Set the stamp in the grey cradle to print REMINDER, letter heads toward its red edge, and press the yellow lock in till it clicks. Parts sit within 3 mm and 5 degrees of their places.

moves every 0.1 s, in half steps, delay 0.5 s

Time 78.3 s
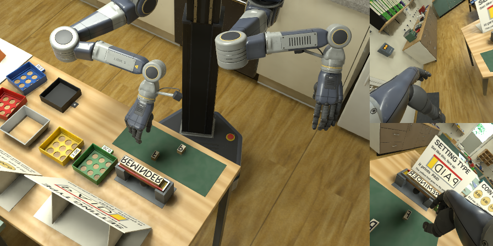C554 R468823478500600499453499412024t515520624i515574625m506543574r490540566l479539560e406762523 L605776463500600500513500599096t515512623i521394624m504394625r487393622l472396602e539735488

R490534534
R495528523
R497520512500498500500
R500514504
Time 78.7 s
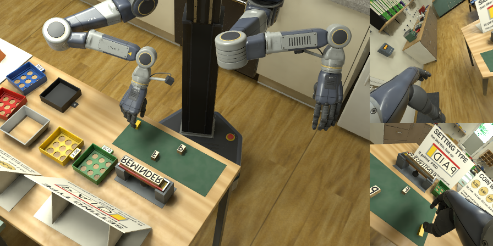C554 R463831496501600499456500410024t515520624i515574625m506543574r490540566l479539560e399764535 L605776463500600500513500599096t515512623i521394624m504394625r487393622l472396602e539735488

hold
hold
R500500500
hold
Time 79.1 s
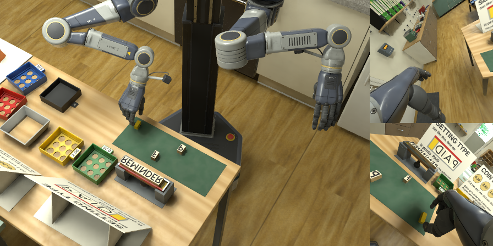C554 R461837501500600500457500410024t515520624i515574625m506543574r490540566l479539560e398767539 L605776463500600500513500599096t515512623i521394624m504394625r487393622l472396602e538735488

hold
R501498503
R501500503
R501514503500498500500
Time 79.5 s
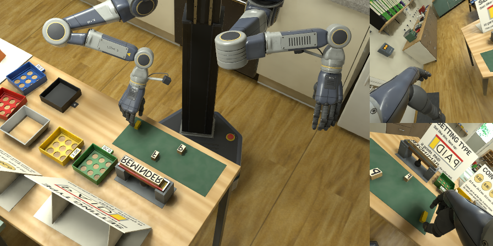C554 R461838501500600500457500410024t515520624i515574625m506543574r490540566l479539560e398767539 L605776463500600500513500599096t515512623i521394624m504394625r487393622l472396602e538735488

R502528501500496500500
R502532501
R502528504e506512494
R502516504
hold
R502500501
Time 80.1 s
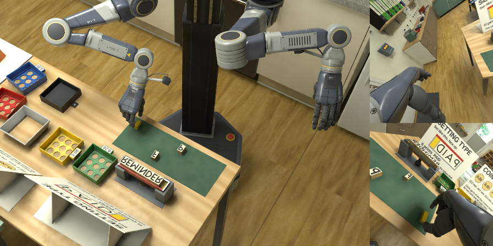C554 R461841501500600500458500409024t515520624i515574625m506543574r490540566l479539560e398768539 L605776463500600500513500599096t515512623i521394624m504394625r487393622l472396602e538735488

hold
hold
hold
hold
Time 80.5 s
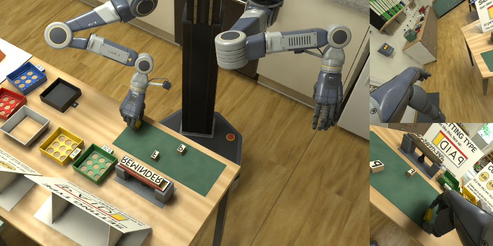C554 R461846501500600500458500409024t515520624i515574625m506543574r490540566l479539560e399770538 L605776463500600500513500599096t515512623i521394624m504394625r487393622l472396602e538735488

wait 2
Rt500505500i500496500
hold
Rt500505500i500496500
Rt500504500i500496500
Rt500504500i500496500
Rt500504500i500496500
R502492501t500503499
R501480503t500508498i501492498m500500498r500500498l500501498
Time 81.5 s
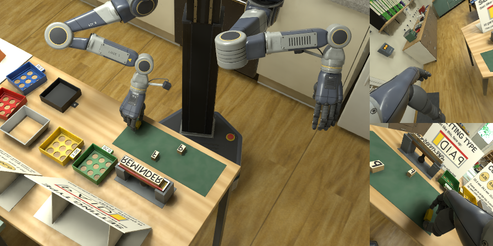C554 R461846501500600500458500409018t515524624i515571625m506543574r490540566l479539560e399770538 L605776463500600500513500599096t515512623i521394624m504394625r487393622l472396602e538735488

R501462498t501513496i502486496m500500497r500500497l501500497
R503444492t501513496m500500497l501500497
R510434476502502501500t501515496i502486496m500500497r500500497l501500497e501468479
R518430452503502499500m500500497r500500497e513466461
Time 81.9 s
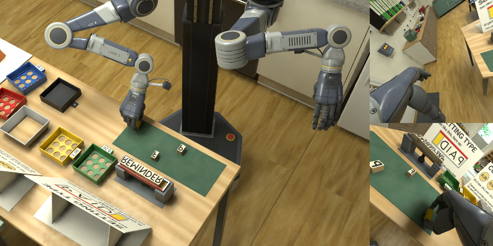C554 R461845501500600500458500409014t515526625i515568626m506543574r490540566l479539560e399770538 L605776463500600500513500599096t515512623i521394624m504394625r487393622l472396602e538735488

R527436427504504498500m500500497r500500497l500500498e524474447
R535450411504504498500m500500497r500500497l500500498e535486437
R541468398504506498500e548494428
R544484388504506498500m500500497r500501497l500501498e560500424
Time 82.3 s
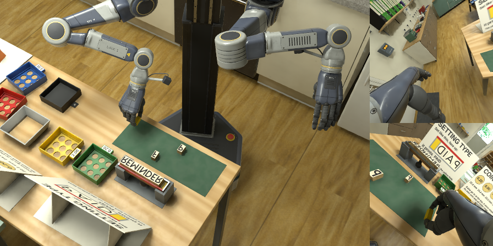C554 R462834498500600500458500409013t515527624i515567625m507543570r490540563l479539556e398765537 L605776463500600500513500599096t515512623i521394624m504394625r487393622l472396602e538735488

R546494382504506498500e565504427
R547498381504508498500e570502431
R545500384502508497500m500501498r499501499l500501499e572506439
R542500389502506497500e571504448
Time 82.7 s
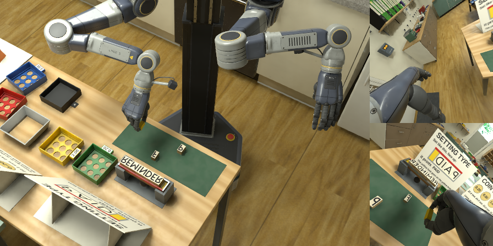C554 R469823479502600504455504411013t515527624i515567625m507543567r491540559l479539554e406761523 L605776463500600500513500599096t515512623i521394624m504394625r487393622l472396602e538735488

R534500401502506497500e572500453
R528498414501504498500m500501499r500502499l500501499
R521496433500504500500
R515496453
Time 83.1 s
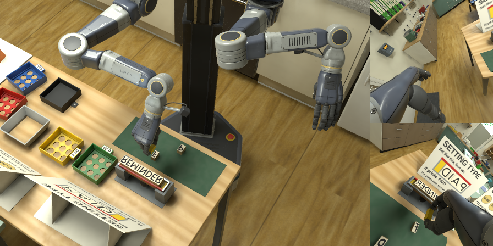C554 R480822453504600508450509414013t515527624i515567625m507544564r490541557l479541552e421762508 L605776463500600500513500599096t515512623i521394624m504394625r487393622l472396602e538735488

R510498469498502499500
R505498482
R501498491
hold
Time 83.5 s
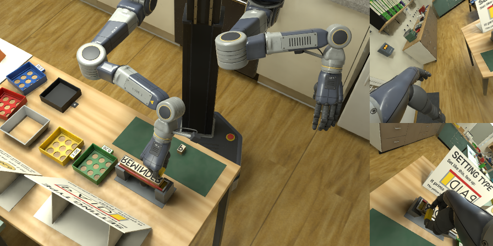C554 R487822433506599511447513416014t515527624i515567625m507545562r490543556l478542551e436762500 L605776463500600500513500599096t515512623i521394624m504394625r487393622l472396602e538735488

hold
hold
hold
hold
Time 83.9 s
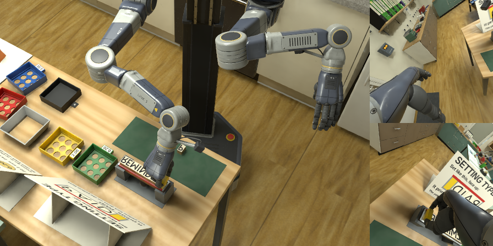C554 R489822428507599511447513416014t515527624i515567625m507545562r490543556l478542551e440762498 L605776463500600500513500599096t515512623i521394624m504394625r487393622l472396602e539735488

R498500503
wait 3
R501506503
R502516504
R496518507
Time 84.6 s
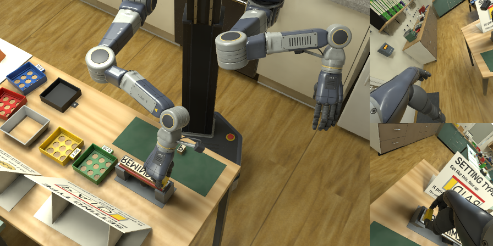C554 R489822428507599510447512416014t515527624i515567625m507545562r490543556l478542551e440762498 L605776463500600500513500599096t515512623i521394624m504394625r487393622l472396602e539735488

R489514510
R490510508
R497508505e500498500
R498506499
R498502496
